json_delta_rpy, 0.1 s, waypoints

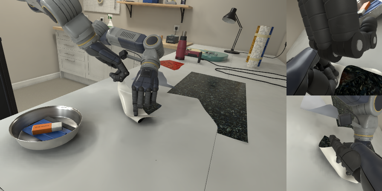R 568 52 80, 0 -1 -100, 54 84 -1, 0, tips 63 97 79, 22 67 93, 5 67 94, -13 66 98, -31 58 85. L 684 58 13, 7 -21 -97, -29 93 -22, 0, tips 21 -44 80, 16 -55 127, 6 -43 75, -10 -40 66, -22 -39 60. Camera 897 -363 282, -39 83 -41, 88 46 9

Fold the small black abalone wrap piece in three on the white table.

{"right": {"position": {"x": -0.3, "y": -0.8, "z": -1.3}, "rotation": {"roll": 0.7, "pitch": 0.0, "yaw": 0.2}, "thumb": {"thumb_x": 0.5, "thumb_y": -0.5, "thumb_z": 0.0}, "index": {"index_x": 0.0, "index_y": 2.9, "index_z": 6.0}, "middle": {"middle_x": 0.0, "middle_y": 5.0, "middle_z": 11.0}, "ring": {"ring_x": 0.0, "ring_y": 1.0, "ring_z": 2.0}, "little": {"little_x": 0.0, "little_y": 2.0, "little_z": 1.0}}, "left": {"position": {"x": 0.7, "y": -2.6, "z": -3.6}, "rotation": {"roll": -0.1, "pitch": 0.1, "yaw": 0.2}, "thumb": {"thumb_x": 0.6, "thumb_y": 0.9, "thumb_z": 0.6}, "index": {"index_x": -1.9, "index_y": -6.1, "index_z": 0.9}, "middle": {"middle_x": 0.0, "middle_y": 0.0, "middle_z": -0.1}, "ring": {"ring_x": 0.0, "ring_y": 0.0, "ring_z": -0.1}, "little": {"little_x": 0.1, "little_y": -0.1, "little_z": 0.0}}}
